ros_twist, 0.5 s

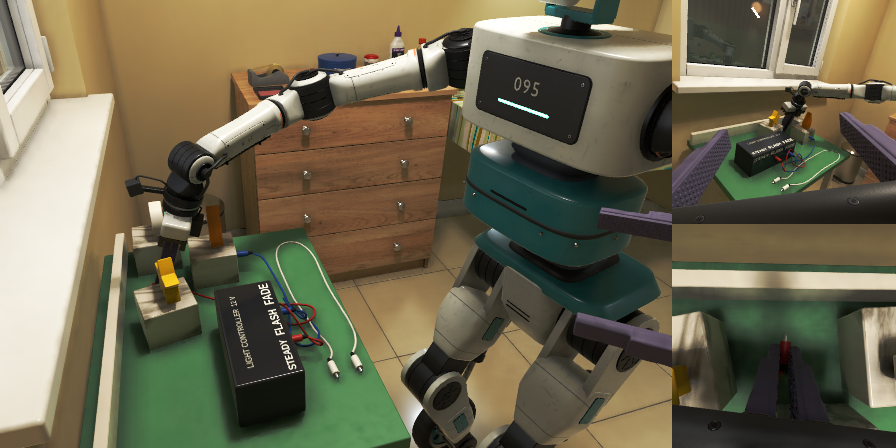R 665 -338 769, 31 -11 -94, -33 -94 0, 11. L 335 292 1080, 52 -85 -7, -79 -51 34, 128. Base. Camera 769 523 1366, -43 -75 -50, -87 49 2

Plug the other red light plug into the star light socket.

right_twist: {linear: {x: -0.051, y: 0.056, z: 0.153}, angular: {x: 0.01, y: 0.01, z: 0.31}}
right_gripper: {position: 0.000}
left_twist: {linear: {x: 0.000, y: 0.000, z: 0.000}, angular: {x: 0.00, y: 0.00, z: 0.00}}
left_gripper: {position: 0.128}
cmd_vel: {linear: {x: 0.000, y: 0.000}, angular: {z: 0.000}}
